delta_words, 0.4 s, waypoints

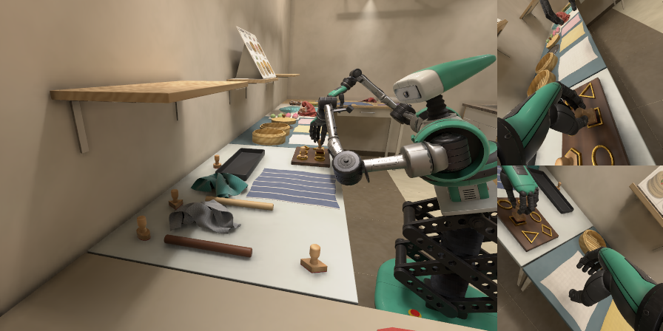R 475 213 1539, -1 100 0, -100 -1 -9, 47, tips 15 16 125, 21 78 125, 4 78 125, -12 78 122, -28 80 109. L 345 318 1263, 0 100 4, -6 4 -100, 13, tips 15 -33 124, 21 -60 125, 4 -63 125, -12 -57 122, -27 -58 109. Base. Camera 406, 0 33 94, 100 0 0

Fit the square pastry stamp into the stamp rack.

R right 0 open 1t500500500m500500500r500501500l501499500 L right 3 down 5 tipnear 1 tipright 1 close 13t501489497i500505499m500505498r500500500 B500500500
